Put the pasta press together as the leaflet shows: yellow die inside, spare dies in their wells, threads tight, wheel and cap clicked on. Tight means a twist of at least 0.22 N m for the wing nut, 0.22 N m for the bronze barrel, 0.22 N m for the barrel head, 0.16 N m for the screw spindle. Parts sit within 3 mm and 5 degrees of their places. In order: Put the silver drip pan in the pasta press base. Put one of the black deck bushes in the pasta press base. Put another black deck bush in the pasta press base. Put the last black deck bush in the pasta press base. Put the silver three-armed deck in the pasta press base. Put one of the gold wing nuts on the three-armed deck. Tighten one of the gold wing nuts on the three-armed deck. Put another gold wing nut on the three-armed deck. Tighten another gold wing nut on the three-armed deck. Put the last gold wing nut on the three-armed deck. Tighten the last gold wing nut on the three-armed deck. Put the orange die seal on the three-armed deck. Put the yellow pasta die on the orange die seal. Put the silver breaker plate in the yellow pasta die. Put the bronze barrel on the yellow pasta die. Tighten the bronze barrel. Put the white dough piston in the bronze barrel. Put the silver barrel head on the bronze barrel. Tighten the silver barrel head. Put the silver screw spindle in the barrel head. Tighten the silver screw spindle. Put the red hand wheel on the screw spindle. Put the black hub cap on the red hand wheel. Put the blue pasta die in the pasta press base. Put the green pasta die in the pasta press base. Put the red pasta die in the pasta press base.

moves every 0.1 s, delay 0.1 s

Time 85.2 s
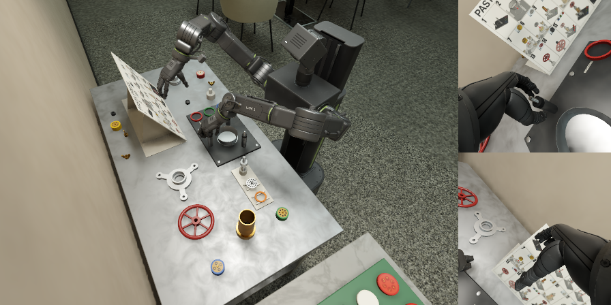C554 R450660439500600499422500437081t513490603i518589604m503589605r489590602l476588586e483644523 L480710429500600500599500515037t512485604i520436605m505435605r491466552l482466546e560647385

L502494500r500500502l500500501
L502486500l500500502
L503473498r500501501
L504462496500499500500
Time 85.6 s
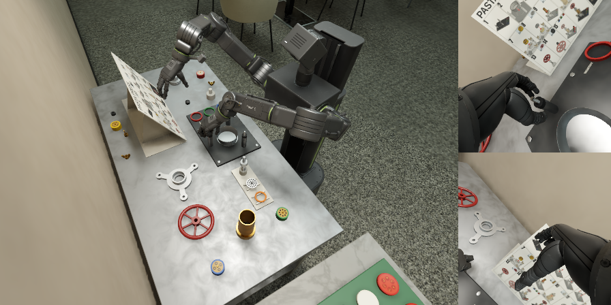C554 R450660439500600499422500437081t513490603i518589604m503589605r489590602l476588586e483644523 L480707429500600500599500515038t512486604i520436605m505435605r491465554l482467549e560647385

L510457488500497500500
L518457478500495500500t500501500i499499500m500499500r500500501e526486492
L525460469500492500500
L530464464500491500500t500502500i500498500
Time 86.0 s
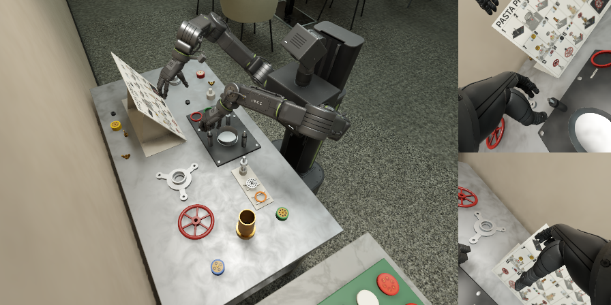C554 R450660439501600499422500437081t513490603i518589604m503589605r489590602l476588586e483644523 L484693423499600500598501520039t512486604i520435605m505435605r491466556l482467550e568642382

L531466461500490500500t500503500i500498500m500498500
L530468460500490500500t500502500m500499500
L530468458499490499500t500503500i500497500m500496500e537494486
L532468458499490499500t500501500i500499500m500499500e537495488
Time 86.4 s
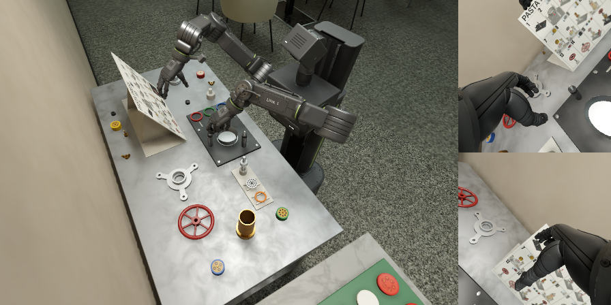C554 R450660439500600499422500437081t513490603i518589604m503589605r489590602l476588586e483644523 L492684412499600500596501529043t512488604i520433605m505433605r491466556l482467550e577640378

L532468457499490499500t500504500i500496500m500496500e540491494
L532469458500489500500t500501500i500499500m500499500e540491497
L530470460500490500500t500505500i500495500m500495500e536493498
L528473464500491500500t500501500i500499500m500499500e531495498
